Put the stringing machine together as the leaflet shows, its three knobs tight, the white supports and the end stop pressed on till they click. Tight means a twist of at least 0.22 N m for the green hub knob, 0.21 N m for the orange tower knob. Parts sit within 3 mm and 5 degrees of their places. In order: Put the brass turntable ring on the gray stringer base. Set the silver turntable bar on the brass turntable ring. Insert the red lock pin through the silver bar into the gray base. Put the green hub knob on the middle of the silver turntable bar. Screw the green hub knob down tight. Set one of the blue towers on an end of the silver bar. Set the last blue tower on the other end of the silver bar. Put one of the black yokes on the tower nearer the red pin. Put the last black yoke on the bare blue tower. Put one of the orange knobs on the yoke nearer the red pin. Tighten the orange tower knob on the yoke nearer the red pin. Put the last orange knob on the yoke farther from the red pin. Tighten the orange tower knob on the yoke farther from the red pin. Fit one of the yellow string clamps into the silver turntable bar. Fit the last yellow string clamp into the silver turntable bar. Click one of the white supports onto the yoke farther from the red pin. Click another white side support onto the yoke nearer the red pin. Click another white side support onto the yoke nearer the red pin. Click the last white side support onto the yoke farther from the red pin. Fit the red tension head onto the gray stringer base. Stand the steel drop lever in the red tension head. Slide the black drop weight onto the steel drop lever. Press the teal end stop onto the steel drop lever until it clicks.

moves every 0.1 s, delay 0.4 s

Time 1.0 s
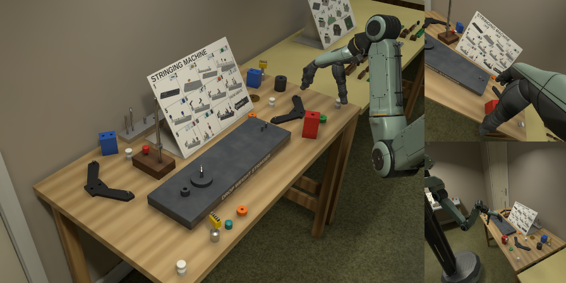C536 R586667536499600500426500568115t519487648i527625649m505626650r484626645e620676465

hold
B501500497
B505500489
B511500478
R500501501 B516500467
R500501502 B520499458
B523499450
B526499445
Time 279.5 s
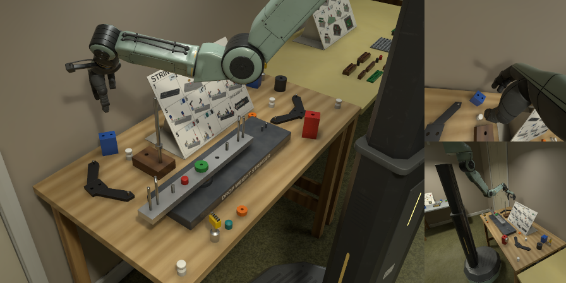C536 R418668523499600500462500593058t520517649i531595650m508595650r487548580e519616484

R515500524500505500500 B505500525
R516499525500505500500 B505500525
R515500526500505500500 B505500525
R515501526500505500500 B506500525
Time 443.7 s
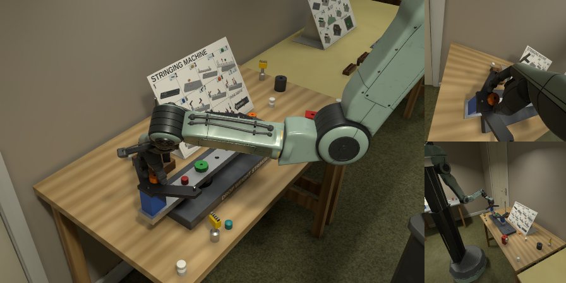C536 R463682455500600500469500595006t501538649i540573650m508554583r487551575e563626421

Rt510505499i494496498
Rt512505499i493496498
Rt513505498i492496497
Rt514506498i492495497
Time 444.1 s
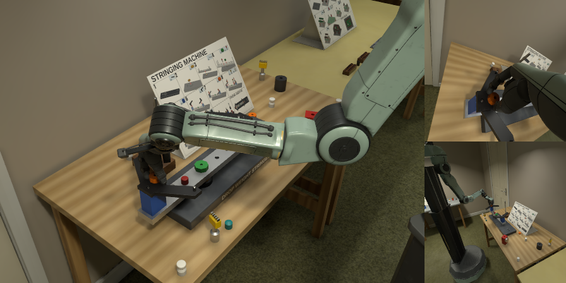C536 R464682454500600500469500595001t503541648i537569650m508554583r487551575e563626421

Rt513508497i492493497
Rt511509498i494492498
Rt509511498
Rt504500500i498501500
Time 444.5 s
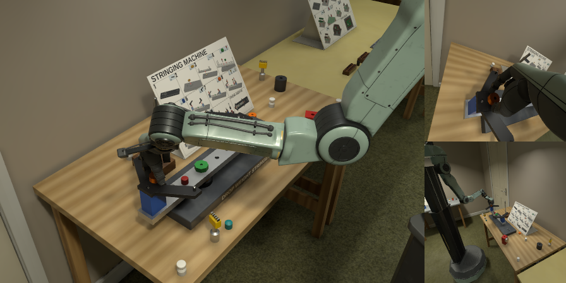C536 R463682455499600500469500595009t509536649i531575650m508554583r487551575e563626421

Rt501497499i498503499
Rt499497499i500503499
Rt493498500i507501500
Rt485503500i514497500
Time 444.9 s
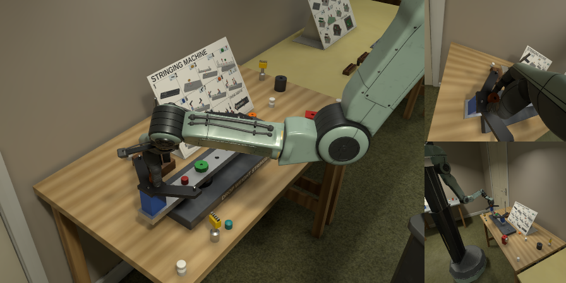C536 R463682455500600500469500595014t521533649i522578650m508554583r487551575e563626421

Rt482508500i517492500
Rt486510500i512491500
Rt495509500i504492500
Rt503510499i497491498
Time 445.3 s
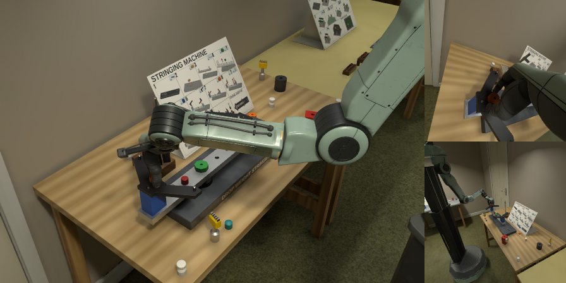C536 R463682455500600500469500595018t519530648i523581650m508554583r487551575e563626421

Rt508510499i494490498
Rt509507500i495494499
Rt509505500
Rt510505499i495496497
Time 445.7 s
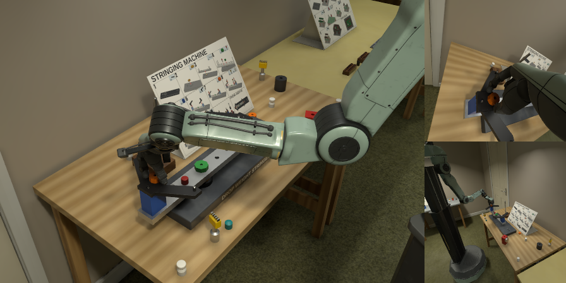C536 R464682455500600500469500595003t501540648i540571650m508554583r487551575e563626421

Rt511505498i494496497
Rt512505498i492497497
R500500500t513506498i492496498
Rt513507498i492494498
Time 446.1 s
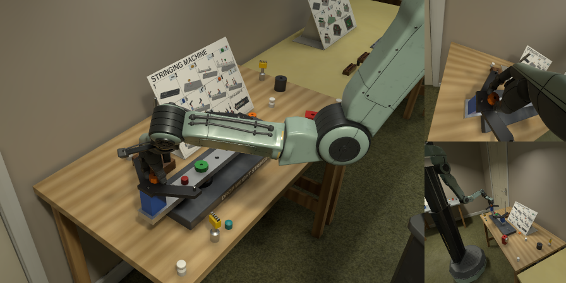C536 R464682454500600500469500595002t503540649i537569650m508554583r487551575e563626421

Rt512508498i493493498
Rt510509498
Rt506501499i497500499
Rt503498499i498503499
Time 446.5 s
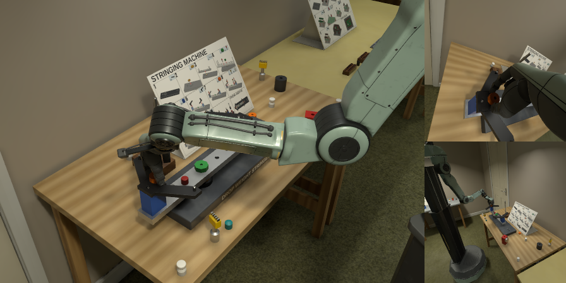C536 R464682455500600500469500595010t510535648i529575650m508554583r487551575e563626421

Rt502497500i499504500
Rt496498500i504502500
Rt488501500i511499500
Rt482506500i516494500
